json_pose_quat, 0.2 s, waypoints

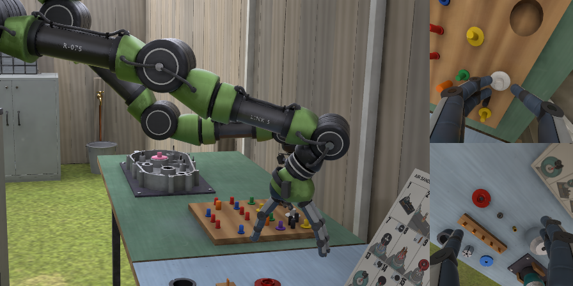R 708 -237 133, 0 -1 -100, 94 -34 0, 126, tips 0 -75 146, 12 74 147, -12 74 147. L 736 277 56, -7 -4 -100, 77 64 -8, 30, tips 0 24 145, 12 -23 146, -12 -23 147. Base. Camera 668 -1392 567, -10 97 -20, 99 11 3
{"right": {"position": [0.708, -0.237, 0.133], "rotation": [0.002, 0.818, 0.575, -0.003], "gripper": 0.126, "thumb": [0.000, -0.075, 0.146], "index": [0.012, 0.074, 0.147], "middle": [-0.012, 0.074, 0.147]}, "left": {"position": [0.736, 0.277, 0.056], "rotation": [0.022, -0.426, -0.904, 0.034], "gripper": 0.030, "thumb": [0.000, 0.024, 0.145], "index": [0.012, -0.023, 0.146], "middle": [-0.012, -0.023, 0.147]}, "base": [0.000, 0.000, 0.000]}

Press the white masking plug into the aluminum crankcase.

{"left": {"position": [0.736, 0.276, 0.046], "rotation": [0.021, -0.426, -0.904, 0.033]}}
